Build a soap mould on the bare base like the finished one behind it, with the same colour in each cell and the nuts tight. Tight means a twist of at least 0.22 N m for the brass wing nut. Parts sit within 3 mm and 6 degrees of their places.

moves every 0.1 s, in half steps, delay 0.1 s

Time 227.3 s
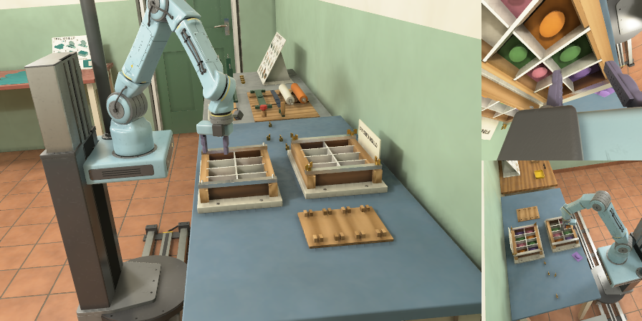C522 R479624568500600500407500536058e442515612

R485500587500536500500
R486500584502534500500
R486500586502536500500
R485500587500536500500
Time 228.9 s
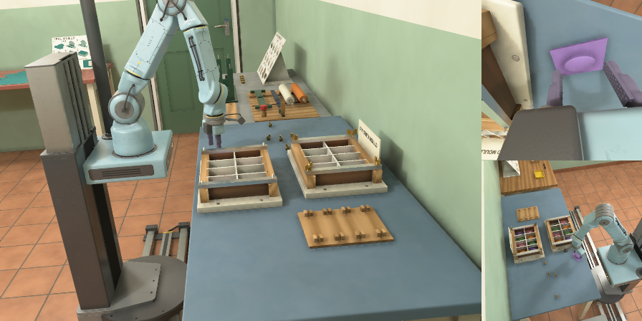C522 R471641617500600499453501588058e446514638

R502508500502498500500
R502516500
R500522500500498500500
R497524505
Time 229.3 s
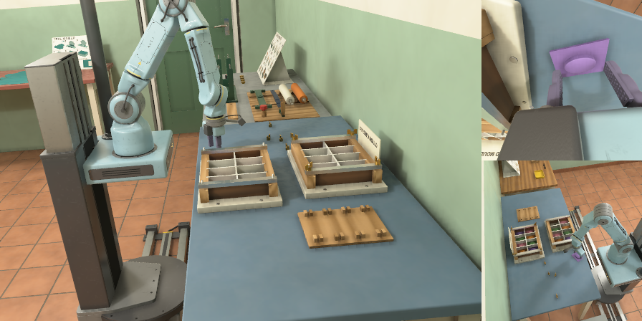C522 R471642617501600500453500588058e448515636

R497516505
R498508502
hold
hold
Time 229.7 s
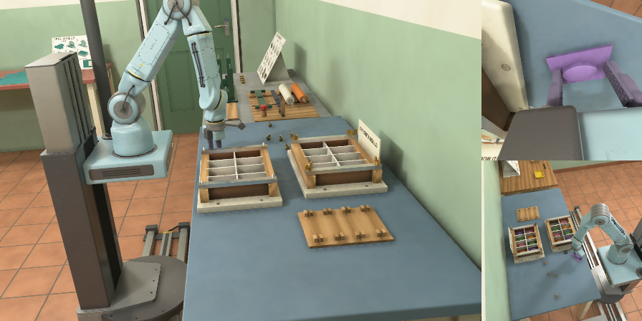C522 R471646618501600500452500588058e451517634

R498500500500500500460
R498500500500500500460
R500500500500500500460
R500498500500500500460
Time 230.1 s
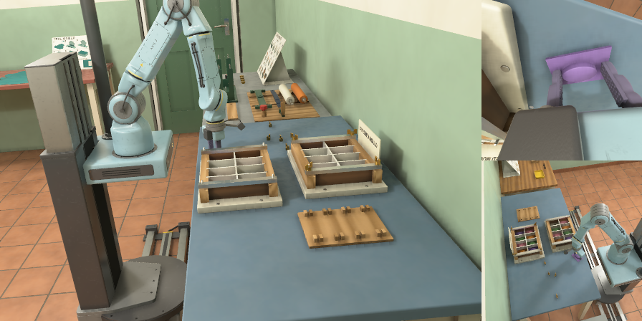C522 R471646618501600500452500588049e451517633

R500500500500500500490
R500500500500500500490
R500498500500500500490
R500486500
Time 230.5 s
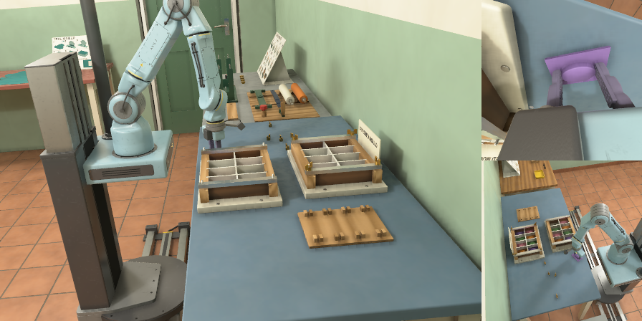C522 R471646618501600500452500588045e451517634

R500474498
R500470500
R500474500
R500484500
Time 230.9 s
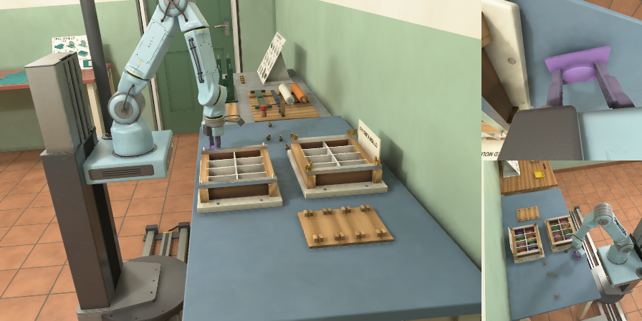C522 R471641618501600500452500588045e447515637

hold
hold
hold
hold
R506480489500494500500
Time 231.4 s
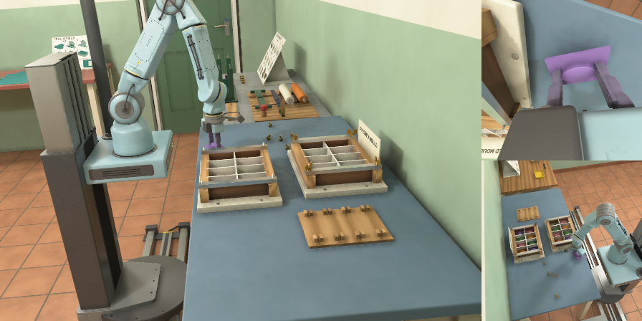C522 R471639618501600500452500588045e445513638

R513456473500488500500e469482496
R521438453500480500500
R528434435500474502500
R535446422500468502500
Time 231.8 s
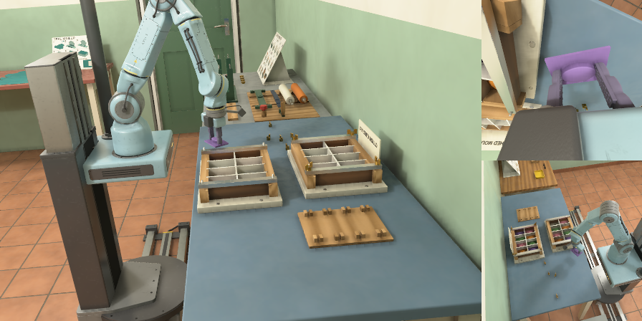C522 R473631612501600500444500583045e439510637

R539462411500464500500
R541480408500462500500
R541494410500462500500
R542500412498464498500
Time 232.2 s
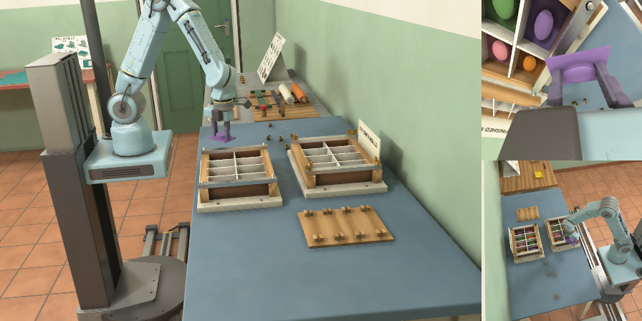C522 R481622593500600501424499565045e440511629

R541502410500464498500
R541502410500462500500
R541502410500462500500
R542502412500462500500
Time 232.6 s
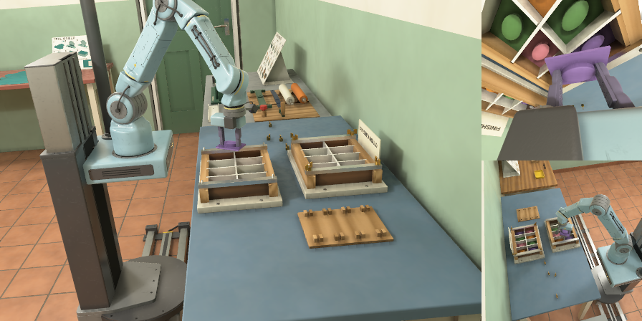C522 R491622574500600501409499541045e447517616

R540502413500464500500
R540500413500464498500
R539498417500464498500
R533500428498470498500
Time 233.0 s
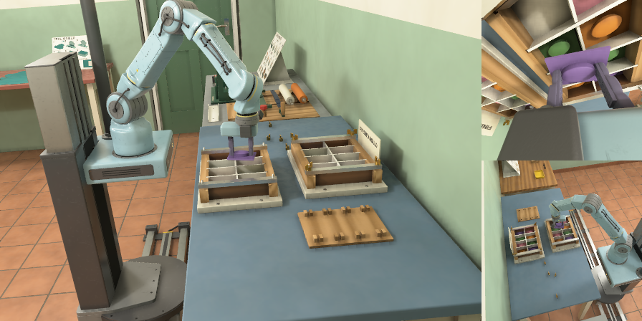C522 R500622554499600501401499513045e452527602

R527506442498476500500
R516518466500486500500
R507532484500494498500
R502530498
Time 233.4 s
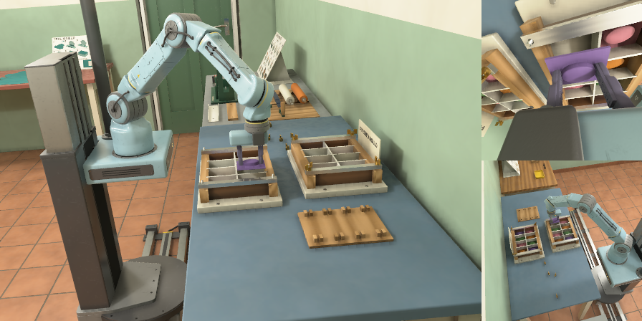C522 R505624541499600501400499495045e456535593

R500520502500500500500
R500510500
hold
hold
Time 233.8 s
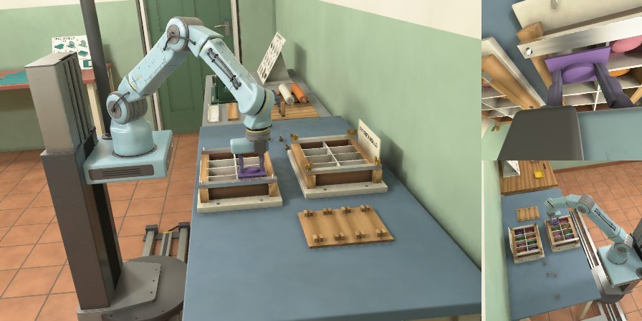C522 R506629541500600501400500494045e457537592

hold
R500502498
R501508494
R501512496
R500516498
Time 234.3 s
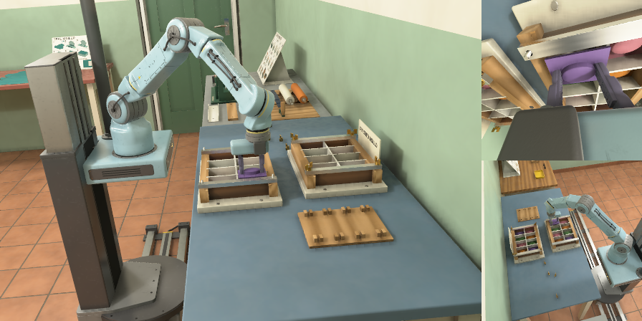C522 R506630540500600501400500494045e457538591

R500514500
R500512500
R500506500
R500502500
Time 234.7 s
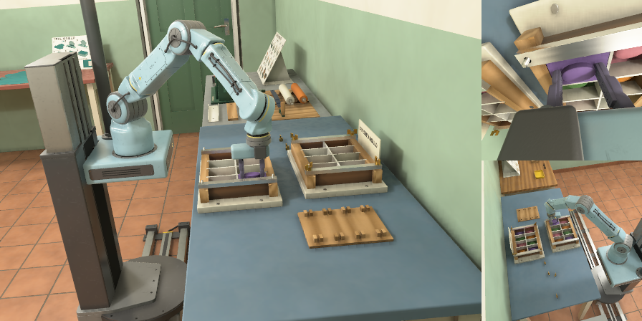C522 R506633540500600501400500494045e458539591

hold
hold
R500510500
R500522500
R500532500
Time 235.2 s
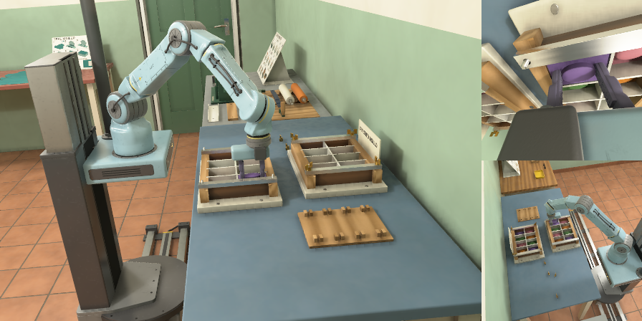C522 R506634540500600500400500494045e458540590

R500534500
R498528500
R500514500
R500504500
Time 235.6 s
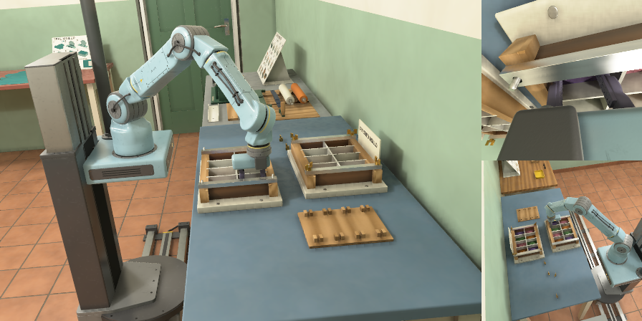C522 R506641540500600501400500494045e460543589

hold
hold
R502500500
R504500501500500500514
R502502502500500500504
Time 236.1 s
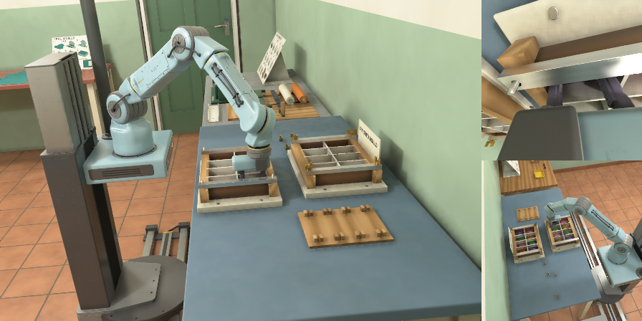C522 R506641540500600500400500494045e460543589

hold
hold
R500496500
R500480500
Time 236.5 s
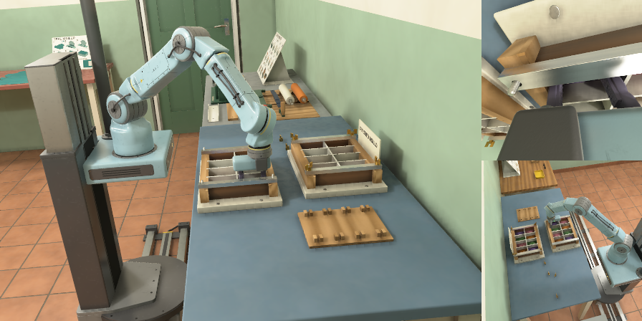C522 R506641540500600501400500494049e461544589

R500460500
R500436500
R501422506500502500500e477462517
R509422527500512500500e482460530
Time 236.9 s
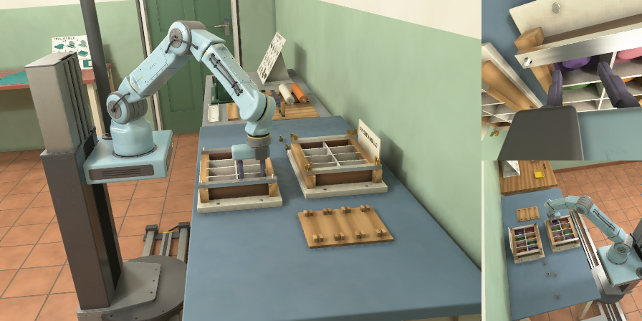C522 R506631540500600500400500494049e459540591

R518434551500524500500
R527462576500536500500
R532484591500544500494
R533498595500546502500
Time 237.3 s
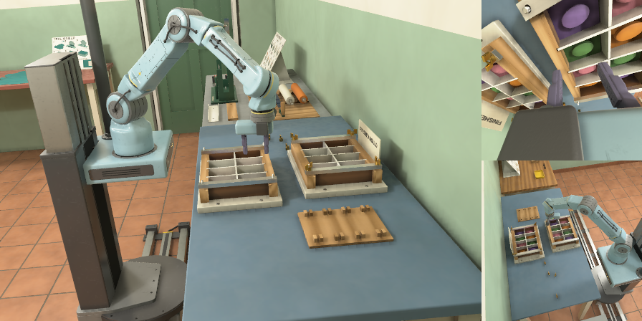C522 R512619556500600500402500520049e458530604

R534500597500548500500
R534500597500548500500
R531500596500546500500
R533500595500546500500
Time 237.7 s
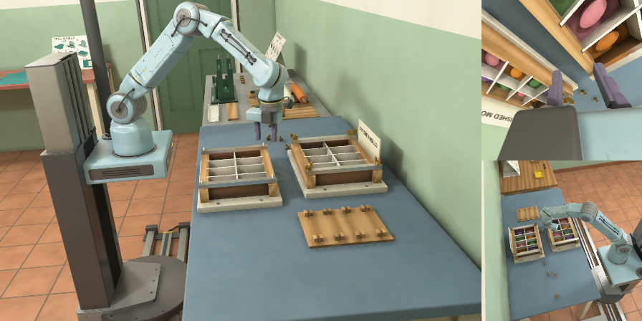C522 R518619575500600500414500551043e461529616

R534500597500548500500
R536502597500548500500
R536502597500546500500
R534502597500546500500
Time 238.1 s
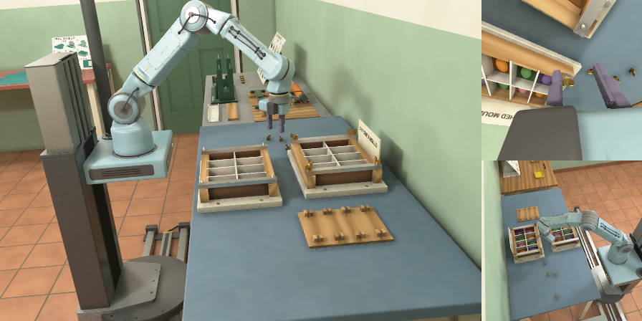C522 R526619596500600500438500578043e464529632

R534510597500546500500
R531532586500540498500
R526552568500532498500
R517560546502522500500
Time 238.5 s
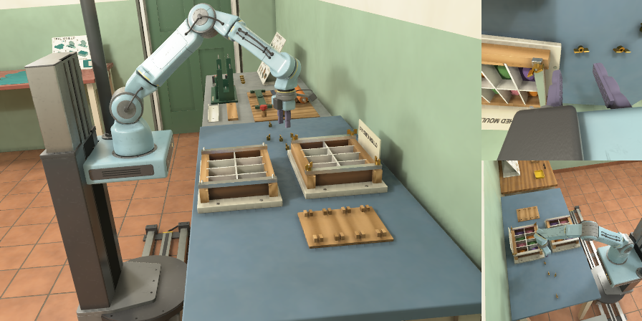C522 R533624616500600499466501594043e468533647

R509562527502512500500
R504556507e518524500
R500546502e515518493
R500530498500500500500
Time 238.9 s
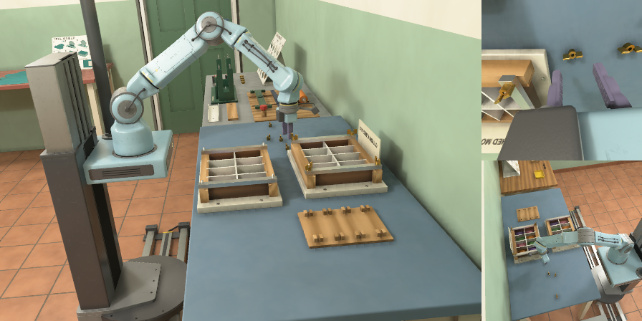C522 R535637621500600500474500597043e473541651

R500516500
R500506500
hold
hold
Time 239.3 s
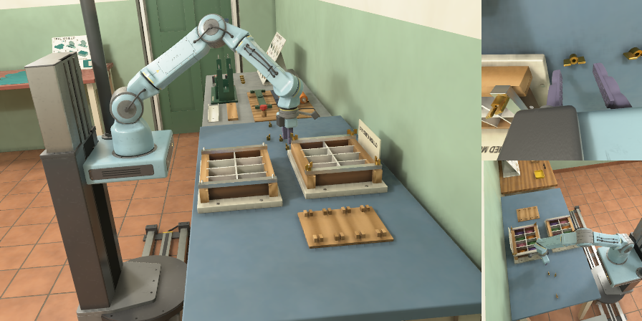C522 R535640621500600500474500597043e474543651

hold
R500508498500502500500
R498520498500504500500
R496530501
R497530505
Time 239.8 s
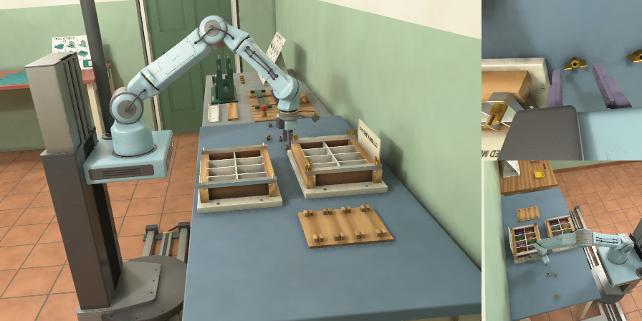C522 R535644621500600500476500597043e476544651

R499520506
R499510504
hold
hold
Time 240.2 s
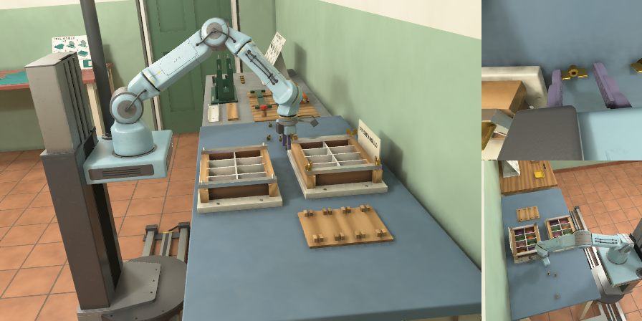C522 R534647622500600500476500597043e477546651

R500500500500500500460
R500500500500500500460
R500500500500500500460
R502500500500500500466
hold
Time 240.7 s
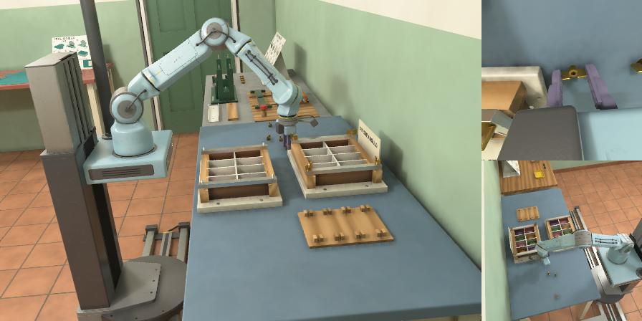C522 R534647622500600500476500597033e476546651

R500500500
R498498500
R500486500
R500474500
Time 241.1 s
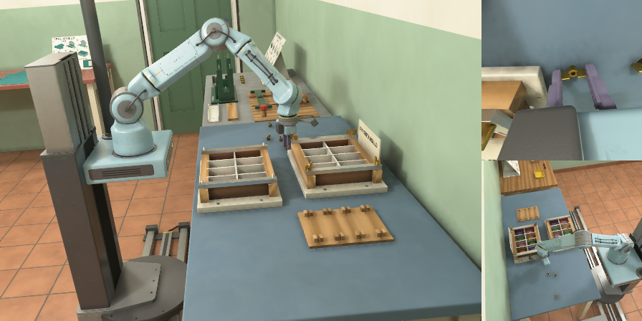C522 R534647622500600500476500597033e476546651

R500470500
R500474500
R500484500
hold
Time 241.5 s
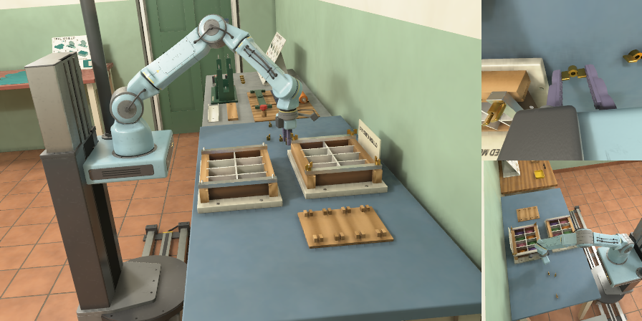C522 R534641622500600500476500597033e474543651

hold
hold
R500478500
R499452496
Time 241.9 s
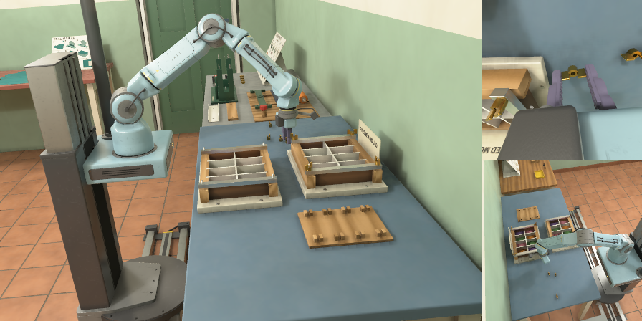C522 R534640622500600500476500597033e474542652

R486426478
R469416455
R455428436
R444452425
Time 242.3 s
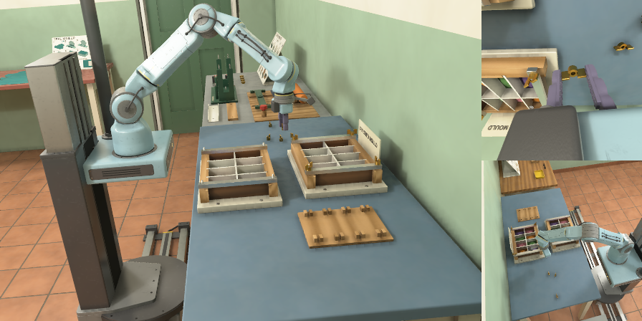C522 R530623615501600500476500597033e468534649

R439474416
R436490413
R446500425
R460504443
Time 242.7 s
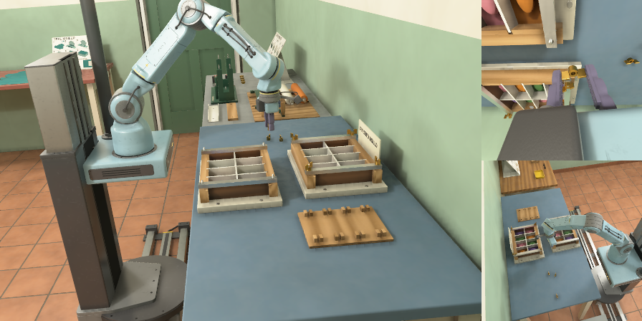C522 R515619595501600500476500597033e460525638

R477514468
R491524485
R499524496
R500520500
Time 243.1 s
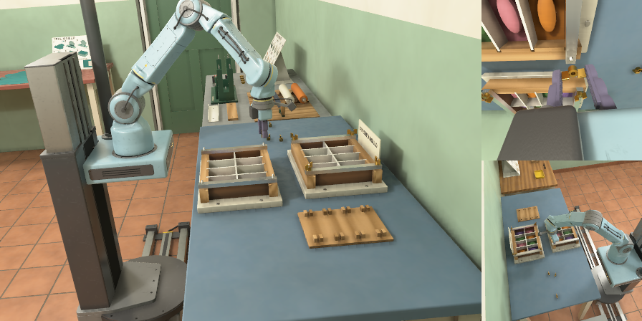C522 R512622591500600500476500597033e460525635

R500512500
hold
hold
hold
R500504498500498500500
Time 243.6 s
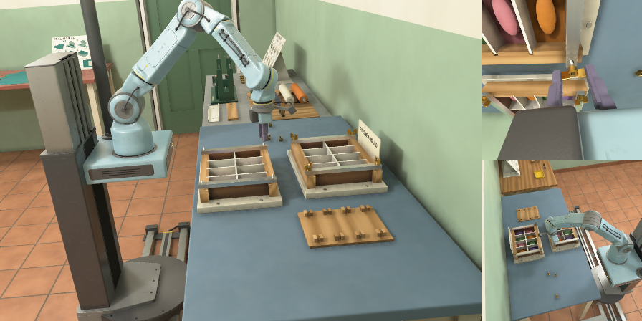C522 R512624591500600500476500597033e462526635

R500508498
R500512500
R500514500
R500512500
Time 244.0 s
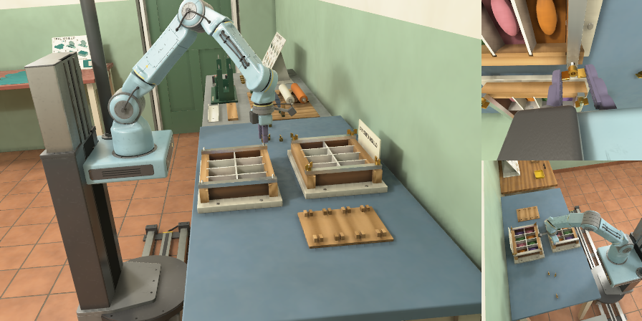C522 R512626591500600500475500597033e462527635

R500508500
hold
R500502498
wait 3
R501500496500500500514
